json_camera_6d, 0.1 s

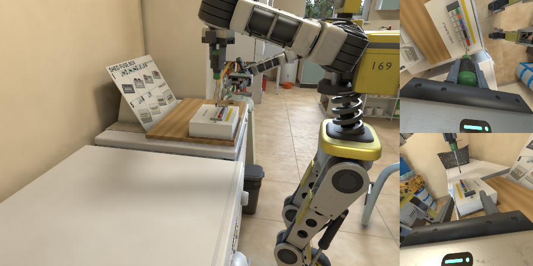R 153 -212 1204, -44 48 -76, -90 -17 41, 60. L 61 -236 923, 0 92 39, 68 29 -67, 29. Base. Camera 1277, -1 -92 -39
{"right": {"position": [0.153, -0.212, 1.204], "rotation": [-0.069, -0.862, -0.502, -0.896, -0.168, 0.412], "gripper": 0.060}, "left": {"position": [0.061, -0.236, 0.923], "rotation": [0.731, -0.272, 0.626, 0.683, 0.286, -0.673], "gripper": 0.029}, "base": [0.000, 0.000, 0.000]}

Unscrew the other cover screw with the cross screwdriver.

{"right": {"position": [0.153, -0.212, 1.204], "rotation": [-0.069, -0.862, -0.501, -0.896, -0.168, 0.412], "gripper": 0.060}, "left": {"position": [0.057, -0.225, 0.911], "rotation": [0.906, -0.177, 0.385, 0.423, 0.350, -0.835], "gripper": 0.019}, "base": [0.000, 0.000, 0.000]}
